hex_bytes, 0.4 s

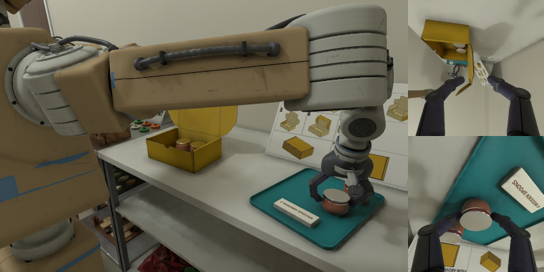R 298 342 496, 11 94 33, -95 0 31, 55, tips 0 -36 146, 0 36 147. L -194 163 1040, 74 51 -43, 47 6 88, 43, tips 0 30 146, 0 -30 147. Base. Camera 1178, -1 33 94, 100 3 0

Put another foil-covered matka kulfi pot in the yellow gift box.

7E67F77B8800800800BD18009857648005D8702800800800800800800A8D800800800800800800800800800
